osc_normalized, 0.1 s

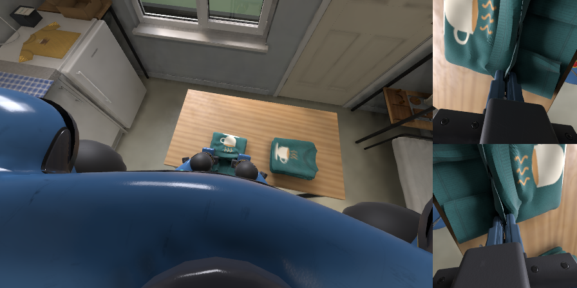R 302 -58 884, 43 5 -90, 90 -1 43, 7. L 300 84 881, 43 -4 -90, -90 -4 -43, 7. Base. Camera 85 12 1620, 36 8 -93, 21 -98 0

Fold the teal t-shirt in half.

[0.000, 0.004, 0.006, 0.000, 0.000, 0.000, 0.83, 0.000, 0.000, 0.006, 0.000, 0.000, 0.000, 0.83, 0.000, 0.000, 0.000]
